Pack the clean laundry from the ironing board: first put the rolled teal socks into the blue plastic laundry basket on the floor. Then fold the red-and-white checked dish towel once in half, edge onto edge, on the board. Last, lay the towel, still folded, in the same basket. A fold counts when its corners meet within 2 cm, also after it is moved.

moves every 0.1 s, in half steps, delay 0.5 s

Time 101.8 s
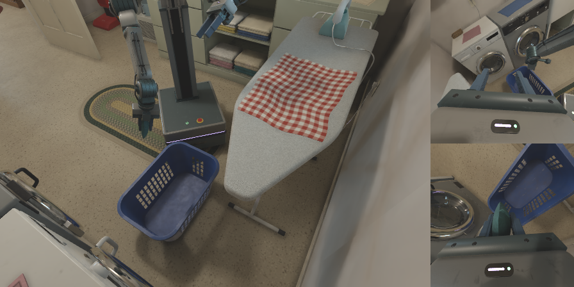C551 R412701433473595486593530523034e402594506 L485600448439548437452541577060e493605562

R502510493
R502510493
hold
hold
hold
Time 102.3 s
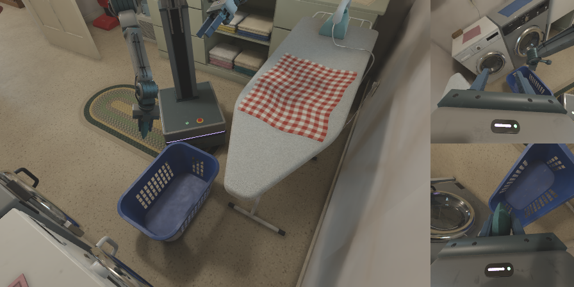C551 R411703434473595486593530523034e402594505 L485599448439548437452541577060e493605562

R501510494 L497506497
R501514494e504510515 L497510497
R501522494e505518516 L497516497e517514512
R501530494e504530520 L499524496e517524512
R501538494e503542523 L499532496e519534510
R501544494e503552523 L499540496e519542510
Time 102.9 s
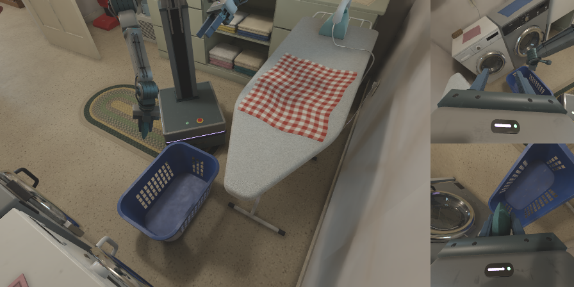C551 R411703434473595486593530523034e402593504 L485599448439548437452541577060e493605562

R501552494e504556520 L499548498e517548512
R501560494e504556515 L499556498e519552513
R501568494e508550504 L499562498e517554515
R501568494e508548501 L499562496e517554515
R501564494e506554511 L499558496e517552512
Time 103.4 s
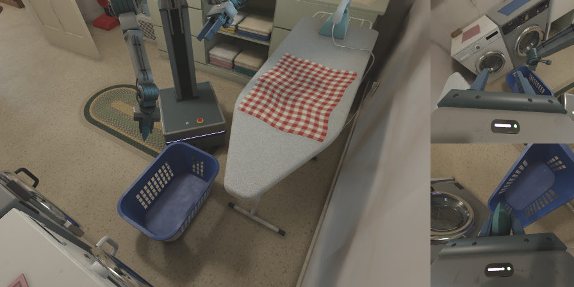C551 R411706434473595486593530523034e403595503 L485603448439548437452541578060e493608562

R501558492e504560520 L499552496e516552510
R501556494e502564524 L499550498e516552510
R501558494e502562522 L499550498e516552510
R502560493e504560520 L499552498e516552510
R502560493e504560517 L497554497e516554510
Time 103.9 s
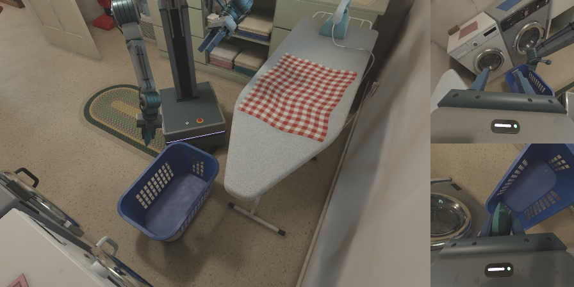C551 R411718434473595486593530523034e403604501 L485614448439548437452541578060e493618563

R502560493e502562522 L499554496e516552510
R501560494e502560519 L499554496e516552510
R501560494e502560519 L499552498e516552510
R501558494e502562522 L499552498e516552510
R502558493e502564524 L499552498e516552510
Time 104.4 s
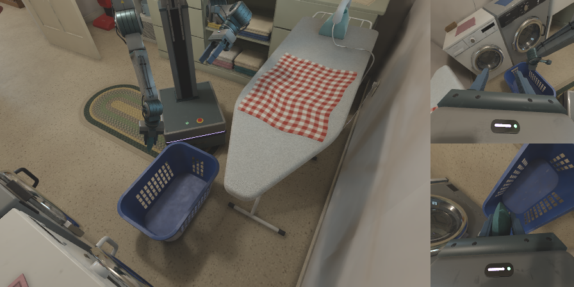C551 R411729434473595486593530523034e403614500 L485625448439548437452541577060e493629563

R502558493e502566527 L497552497e515554509
R502562496e504564520 L497554497e515554509
R501560494e502562519 L499554496e515554509
R501560494e502560519 L500554497e516552510
R502558493e502560519 L500552497e516552510
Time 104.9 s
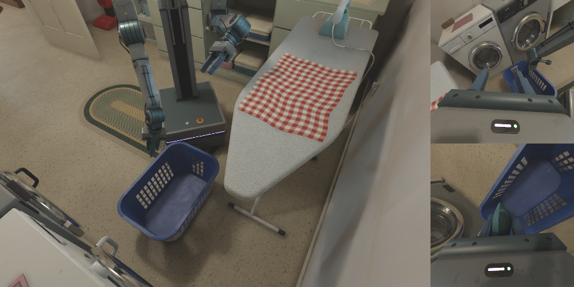C551 R411741434473595486593530523034e403627500 L485638448439548437452541578060e493642563

R501558494e502560519 L499552498e515552509
R502558493e502560519 L497552497e513552510
R501558494e502562522 L497552497e513552510
R501558494e502562522 L497552497e515552509
R502558496e501562523 L499550498e515552509
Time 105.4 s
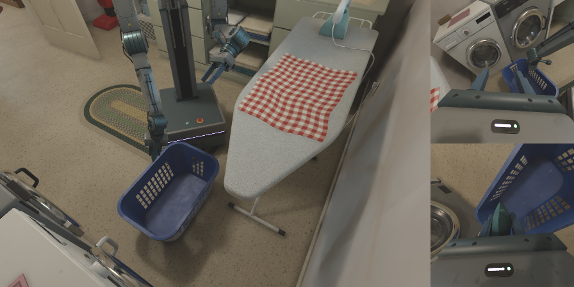C551 R411751434473595486593530523034e404636500 L485648448439548437452541577060e494651563

R501556494e502562522 L499550498e515552509
R502556493e502562522 L499550498e515552509
R502558493e502560519 L499554498e515552509
R501560494e503558513 L500556497e515552509
R501558494e503558516 L500554497e515552509
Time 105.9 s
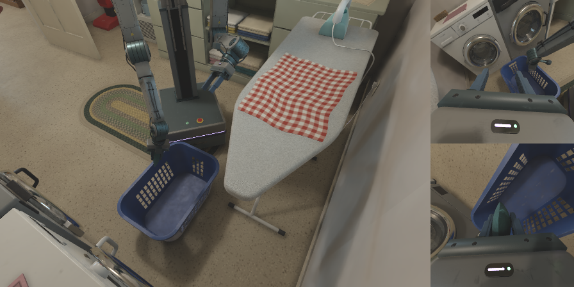C551 R411762434473595486593530523034e404647500 L485658448439548437452541577060e494662563

R501556494e501562523 L497548497e514550507
R502556496e501564523 L497548497e512552506
R502560496e503560516 L497552497e512552508
R502558493e503558516 L499554498e515552509
R502558493e501558514 L499554498e513552510
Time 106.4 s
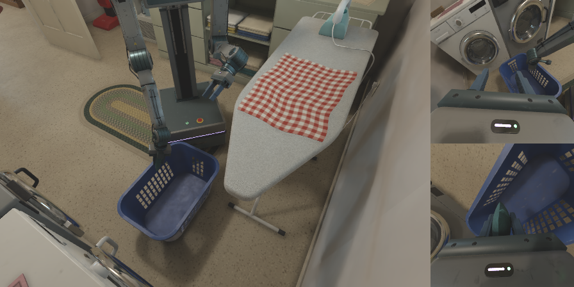C551 R411772434473595486593530523034e404658500 L485669448439548437452541578060e494673563

R501556494e501562523 L499550498e514552507
R502558496e501562520 L499550498e514552507
R502558496e501564523 L499550498e514552507
R502560496e501560517 L500554497e514552507
R501558494e501560517 L500554497e514552507
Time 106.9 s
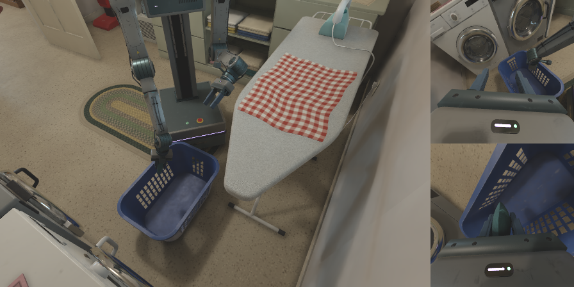C551 R411783434473595486593530523034e404669501 L485680448439548437452541577060e494684563

R501554494e499564524 L500550497e512552506
R501546494e496572537 L499542498e511552504
R502538496e496566539 L499532498e513544503
R500530497e498548530 L497524497e511532504
R502522496e501528520 L497516497e512518506
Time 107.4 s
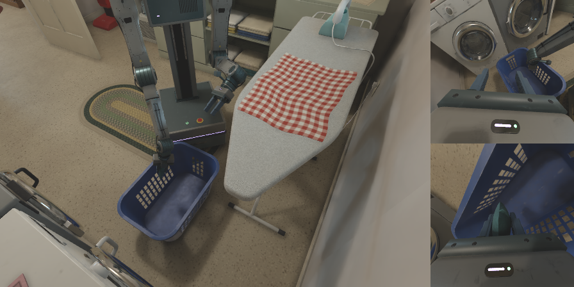C551 R411794434473595486593530523034e404680501 L485691448439548437452541578060e494695563

hold
L499508498
hold
hold
R500510497 L499506498
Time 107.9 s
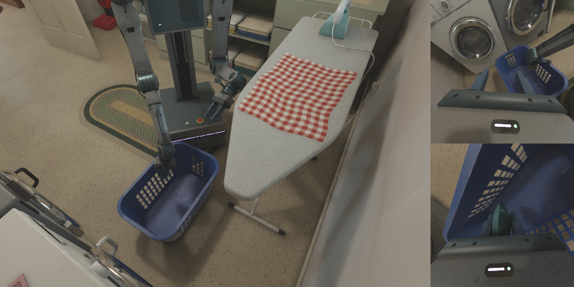C551 R411802434473595486593530523034e403692504 L485699448439548437452541577060e494704563

R500516497e501516514 L499512498e512510508
R500526497e501528517 L499524498e512522508
R502540496e501542517 L499536498e514536507
R502552496e501552514 L500548497e512546508
R502564496e504550502 L500558497e512552508
R501568494e506548498 L499562498e512552511
R501566494e504548499 L499562498e510554510
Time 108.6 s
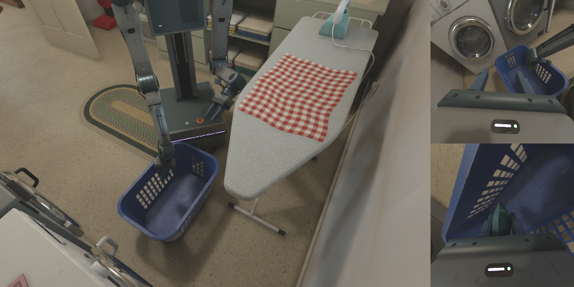C551 R411803434473595486593530523034e403693504 L485700448439548437452541577060e494705563

R500564497e502554506 L499558498e510552510
R502558496e501560517 L499552498e511552507
R501556494e501560517 L499552498e511552507
R502556496e501560520 L499550498e511550504
R502558496e500556513 L499552498e511550507
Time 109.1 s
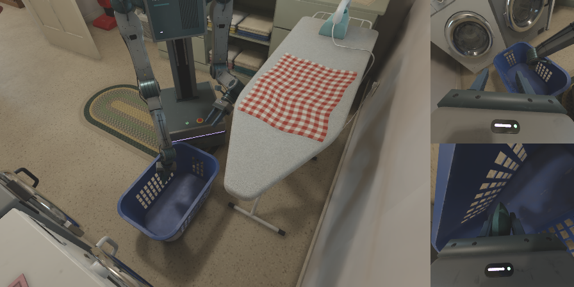C551 R411813434473595486593530523034e403700502 L485710448439548437452541578060e494714563

R502558496e501556514 L499552498e511550507
R501556494e500558516 L499550498e509550505
R501556494e501558514 L500552497e509550505
R502556496e501560517 L500550497e511550504
R502558496e500558516 L499552498e509550505
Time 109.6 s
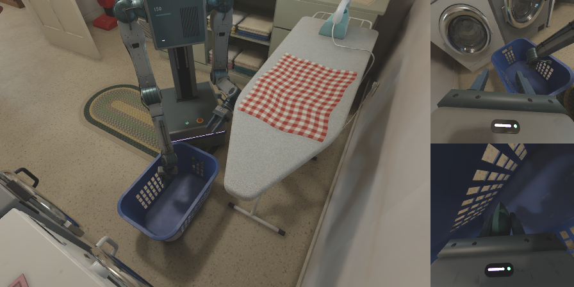C551 R411824434473595486593530523034e404711501 L485721448439548437452541577060e494725563

R502558496e500558516 L499552498e509552505
R502556496e500560516 L499552498e509552505
R501554494e498560520 L499550498e509550505
R502554496e500560518 L499548498e509550505
R502556496e500558516 L499550498e509550505
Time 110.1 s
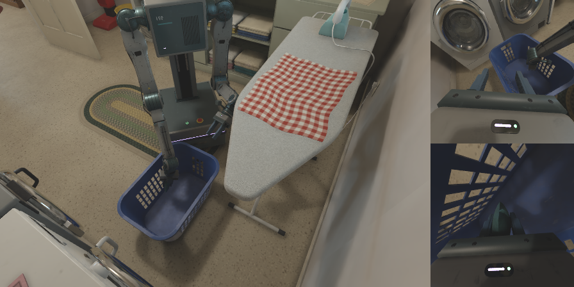C551 R411835434473595486593530523034e404721501 L485732448439548437452541577060e494736563

R502558496e501558514 L499552498e509550505
R502554496e498564523 L499548498e510552502
R502544496e495572538 L499540498e510550500
R500532497e495558535 L499526498e510536500
Re496534527
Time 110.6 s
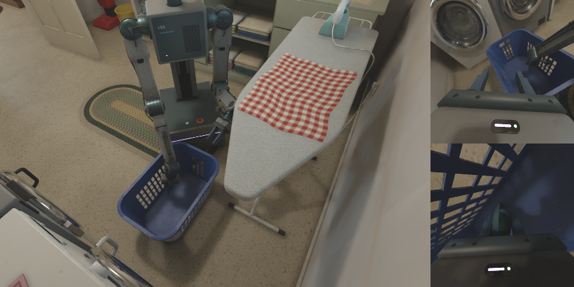C551 R411847434473595486593530523034e404734501 L485743448439548437452541577060e494749563

hold
hold
hold
hold
hold
